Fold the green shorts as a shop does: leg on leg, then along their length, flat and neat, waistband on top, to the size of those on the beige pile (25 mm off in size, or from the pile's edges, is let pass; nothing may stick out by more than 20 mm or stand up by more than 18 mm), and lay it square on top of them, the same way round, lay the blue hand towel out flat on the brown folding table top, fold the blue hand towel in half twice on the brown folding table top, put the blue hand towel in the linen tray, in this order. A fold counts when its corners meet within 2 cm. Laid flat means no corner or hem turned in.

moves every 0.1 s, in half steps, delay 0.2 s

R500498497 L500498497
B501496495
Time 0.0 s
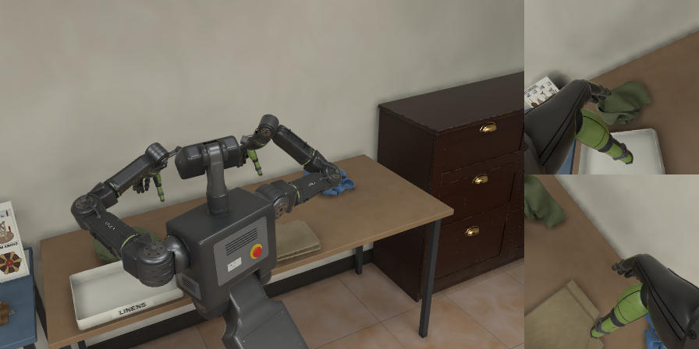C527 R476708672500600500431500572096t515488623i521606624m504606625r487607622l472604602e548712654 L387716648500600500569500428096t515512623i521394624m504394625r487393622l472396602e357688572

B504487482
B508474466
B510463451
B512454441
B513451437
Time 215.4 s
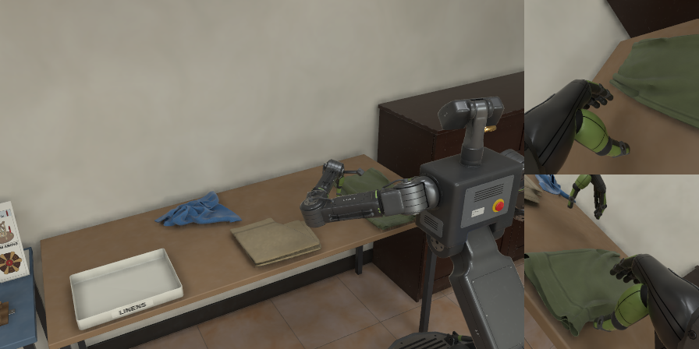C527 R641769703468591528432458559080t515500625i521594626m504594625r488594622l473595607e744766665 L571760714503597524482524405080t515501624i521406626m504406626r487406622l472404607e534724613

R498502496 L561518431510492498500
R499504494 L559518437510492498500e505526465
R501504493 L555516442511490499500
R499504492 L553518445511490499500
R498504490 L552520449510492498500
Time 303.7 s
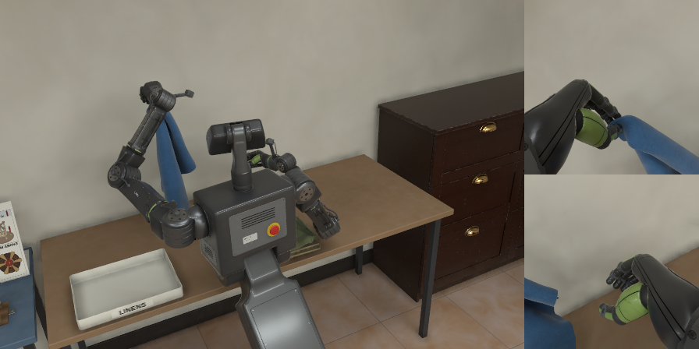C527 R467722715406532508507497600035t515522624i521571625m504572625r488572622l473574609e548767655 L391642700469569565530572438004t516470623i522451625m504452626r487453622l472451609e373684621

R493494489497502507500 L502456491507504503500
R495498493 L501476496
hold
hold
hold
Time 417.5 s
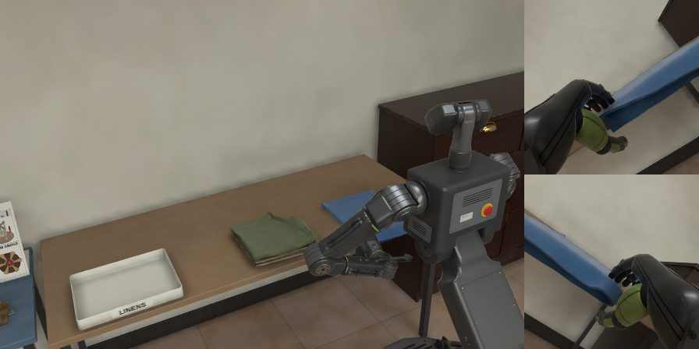C527 R641794683456562565465421551060t515510624i520584626m504585625r487585622l472587609e726750682 L586794658481562576515579440060t515491625i521416625m504416625r488416621l472413609e533752583

R499508502526500519500e489528476 L500510503531500507500e525524517
R496502502521500515500 L501506506526500506500
R495494503517500511500e495516483 L501496511521500506500i500502500
R492484504512500507500 L501484511515500504500
R495476503509500505500 L502472510512500502500m500500501
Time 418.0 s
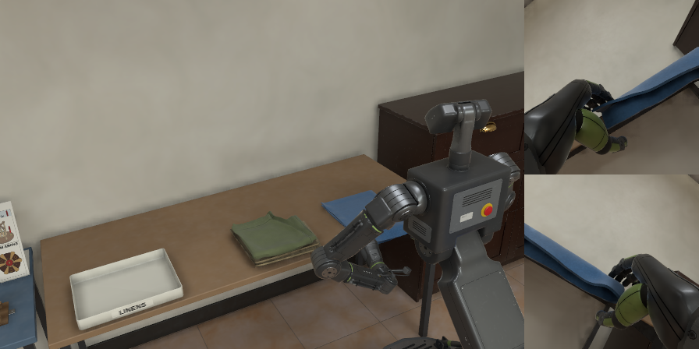C527 R640795684448538577479407531060t515510624i521584625m504585625r487585622l472587609e723758675 L587796660477538590509592463060t515491625i521416625m504416625r488416621l472413609e539758586

R496470499506500505500 L505468504507500501500i500499500
R501468496 L504468498
R504472495 L503472493
R504474495 L503474493i500499500
R502480494 L502480494
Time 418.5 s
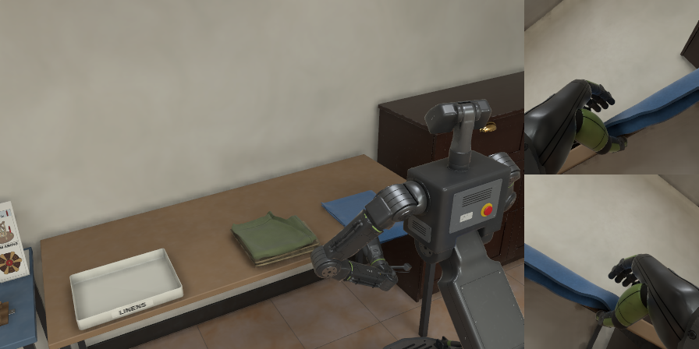C527 R639788684447531579483405526060t515510624i521584625m504585625r487585622l472587609e724758675 L587788661477531592508595470060t515491625i521416625m504416626r488416621l472413609e539758587

R502486494 L503484497
R501492496 L503490497
hold
hold
hold
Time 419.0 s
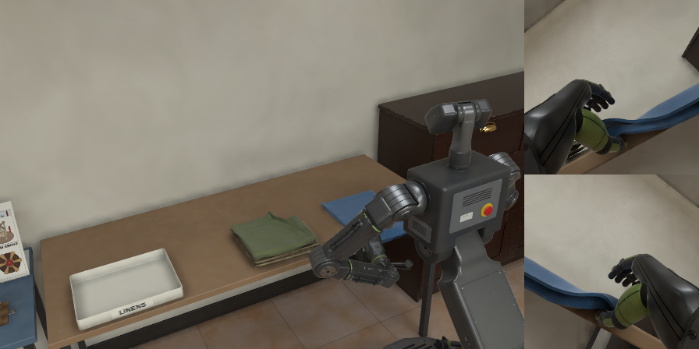C527 R639784682447531579483405526060t515510624i521584625m504585625r487585622l472587609e726757675 L588784660477531592508595470060t515491625i521416625m504416626r488416621l472413609e538757586

hold
hold
R499500502 L497500500
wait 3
R501500498 L501500498
R501500496e508504491 L504500495
R502498491 L503498493
R505494491e513504487 L503496493
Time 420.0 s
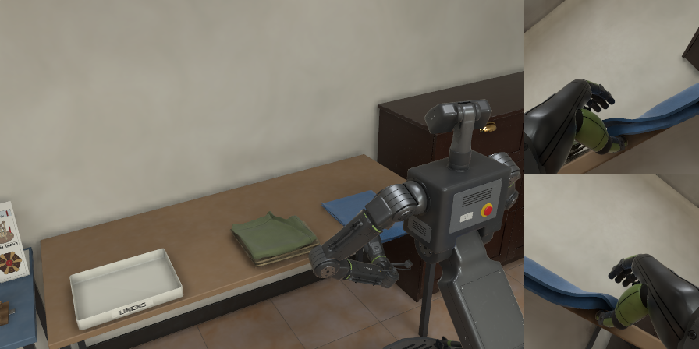C527 R639784683447531579483405526060t515510624i521584625m504585625r487585622l472587609e726757675 L588784660477531592508595470060t515491625i521416625m504416626r488416621l472413609e538757586

R503494493 L503494493
R501494496 L505494491
R500494497 L503494493
R500494497 L501494496
R503494497 L500494497
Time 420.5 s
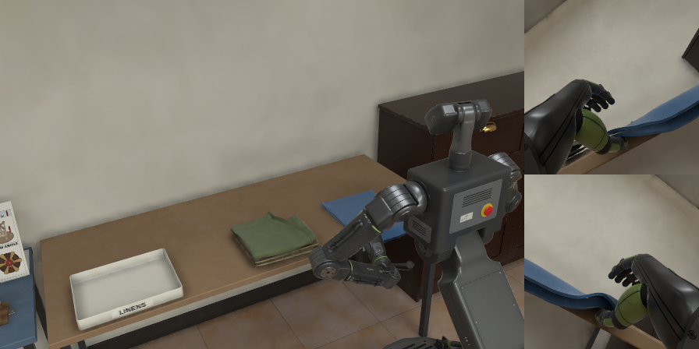C527 R640784681447531579483405526060t515510624i521584625m504585625r487585622l472587609e728758672 L589784658477531592508595470060t515491625i521416625m504416626r488416621l472413609e538757585

R503494497 L500494497
L501496498
R500498500
hold
hold
